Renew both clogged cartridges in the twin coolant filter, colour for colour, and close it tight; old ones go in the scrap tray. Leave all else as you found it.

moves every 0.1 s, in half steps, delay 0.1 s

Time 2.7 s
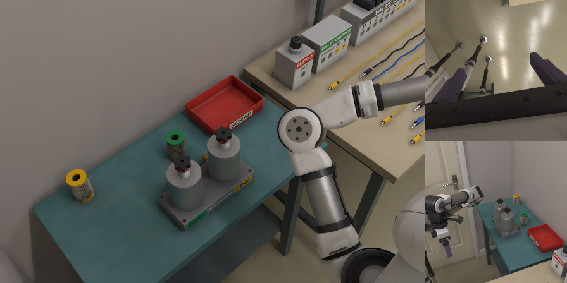C551 R622699403500600500570500572110e538675400

hold
R500496500
R500486500e500486500
R500472500e500472500
R500460500e500460500
R500450500e501454498
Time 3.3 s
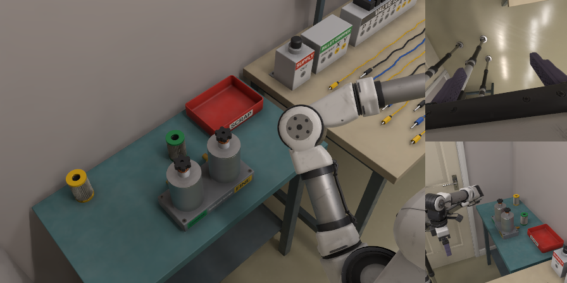C551 R622696403500600500570500572110e538672400

R500446500e501450498
R500448500e501450498
R500452500e500454500
R500456500e500456500
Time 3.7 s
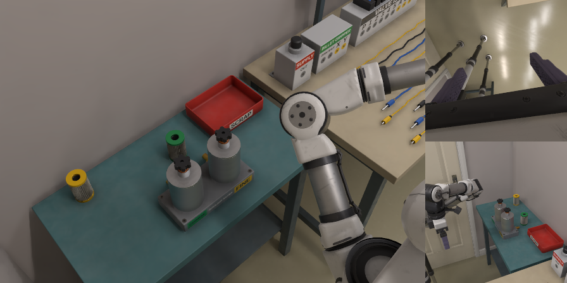C551 R622686403500600500570500572110e538663400

R500458500e500458500
R500460500e500458500
R500458500e500458500
R500458500e500458500
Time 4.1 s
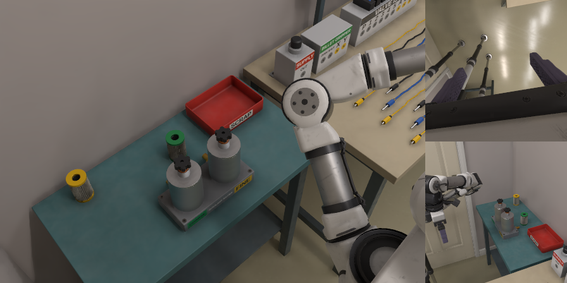C551 R622677403500600500570500572110e538654400

R500460500e500460500
R500460500e500460500
R500460500e500460500
R500462500e499460502
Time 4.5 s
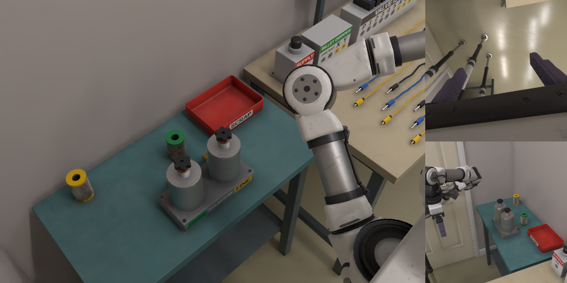C551 R622670403500600500570500572110e538646400

R500466500e498460503
R500476500e496468502
hold
hold
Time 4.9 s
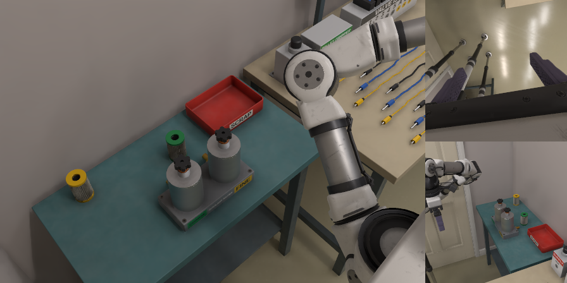C551 R622662403500600500570500572110e538638400

hold
hold
hold
hold
B505500500
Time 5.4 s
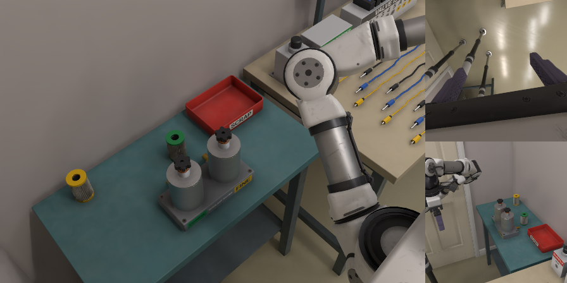C551 R622662403500600500570500572110e538638400

B517500500
B533500500
B547500500
B557500500
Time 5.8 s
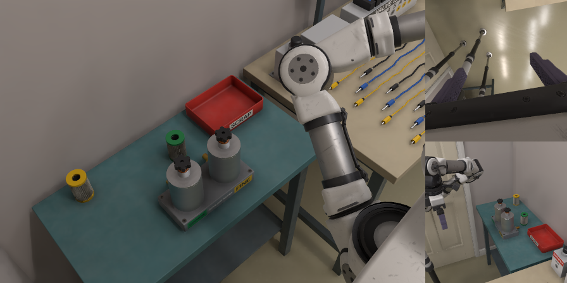C551 R618662407499600500570500572110e534638404

B560500500
B557500499
B547500499
B533500500
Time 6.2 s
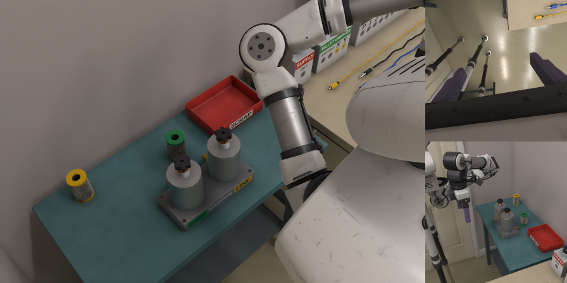C551 R601662424500600500570500572110e517638421

B516500500
hold
hold
hold
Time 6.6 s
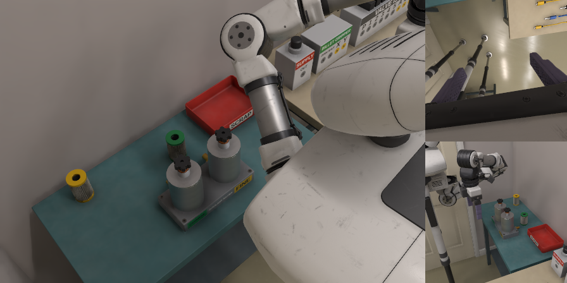C551 R594662430500600500570500572110e511638427

hold
hold
hold
hold
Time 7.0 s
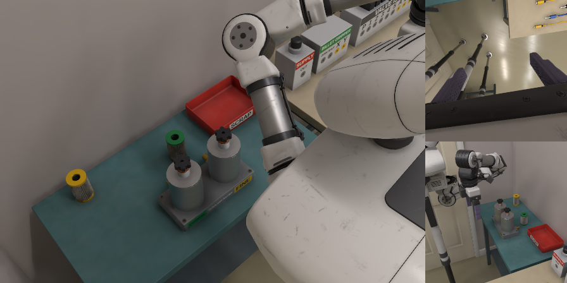C551 R595662430500600500570500572110e511638427

E502505
E509522
E518543
E522553
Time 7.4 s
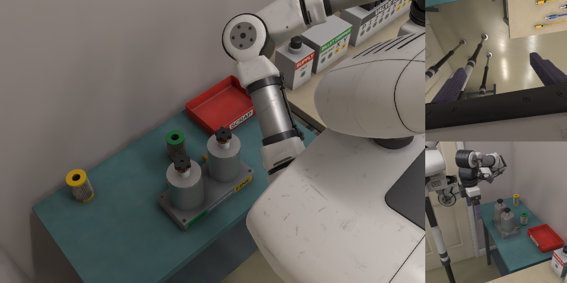C551 R595662430500600500570500572110e511638427

E518543
hold
hold
hold
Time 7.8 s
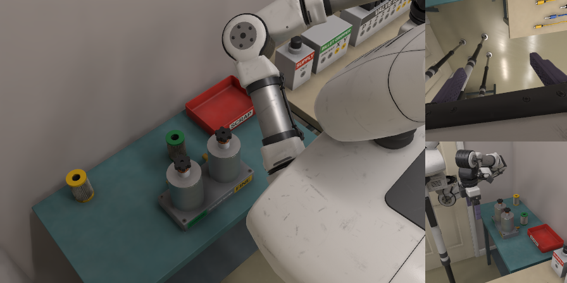C551 R595662430500600500570500572110e511638427

hold
hold
hold
R463516495
R427532491
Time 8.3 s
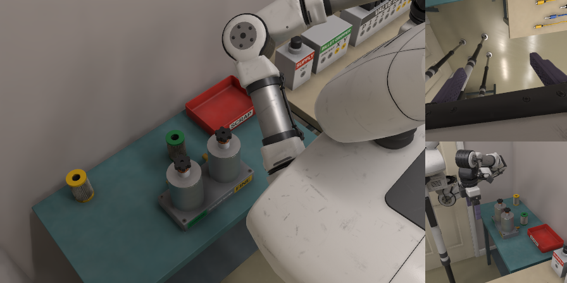C551 R595662430500600500570500572110e511638427

R404542488
R405542486
R408542486e405532458
R408544486e404524443
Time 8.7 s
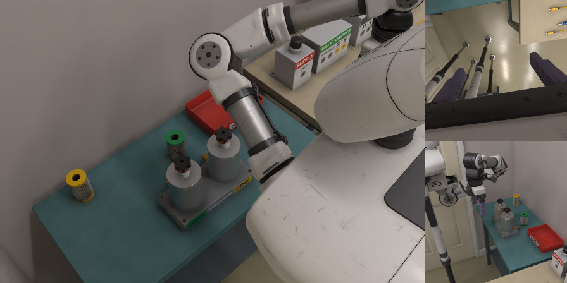C551 R576670427500600500570500572110e495645423

R405542486e402514427
R405542486e408520420
R405542489e411518410
R405542489e417518402
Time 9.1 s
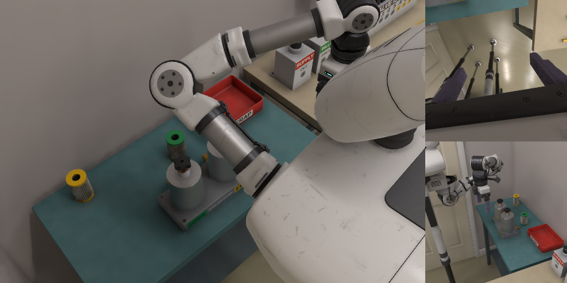C551 R557679424500600500570500572110e475650409

R404542488e425512390
R405542486e435508381
R408542486e443518385
R409542487e454518386
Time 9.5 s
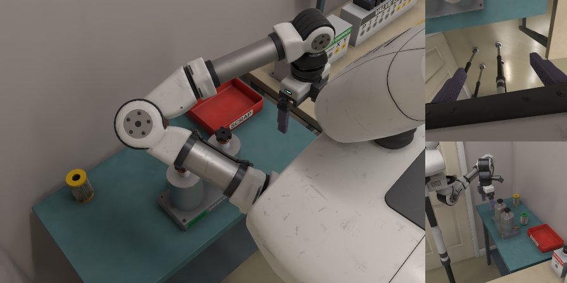C551 R538688421500600500570500572110e460653387

R408542489e464516384
R407540487e475508377
R406542484e481518385
R407542487e490514390
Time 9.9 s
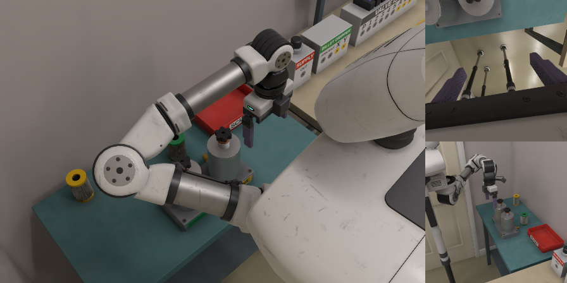C551 R519696418500600500570500572110e452657363

R405542489e494524401
R411540488e497534417
R442526491e497530451
R477510496e500512484
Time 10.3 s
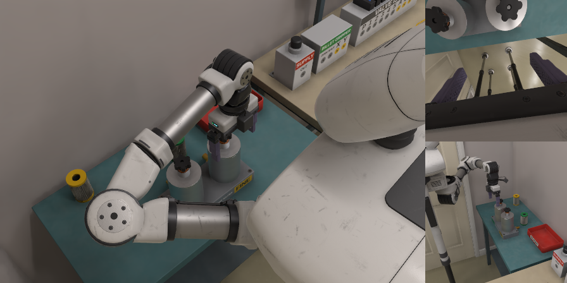C551 R501705415500600500570500572110e451662343

hold
hold
hold
R469504500500514500460e506490474
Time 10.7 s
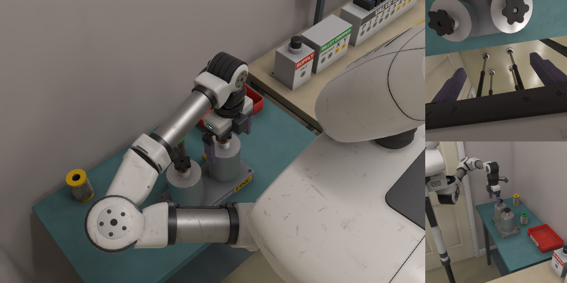C551 R500705415500600500570500572110e451664341

R440510500500530500500e507500457
R422514497500538500500e507512451
R423514496500540500500e507510454
R422514497502540501500e509506461
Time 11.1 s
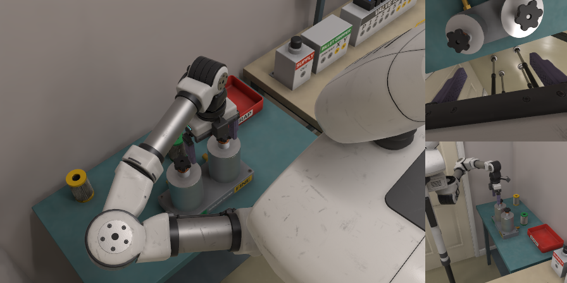C551 R489707414500600500583500556102e452664334

R426514498502538501500
R442518498500534500500
R457522501499528502500
R469524503500526503500
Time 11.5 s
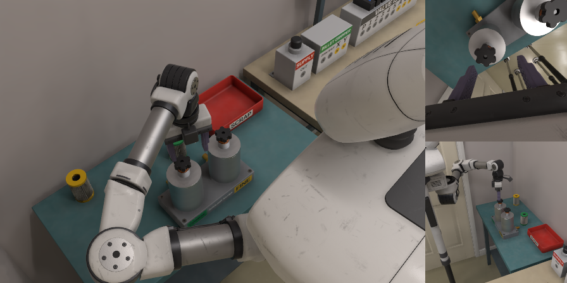C551 R475710414500600500594500534070e453668328

R475522502502522501500
R482514500500514500500
hold
hold
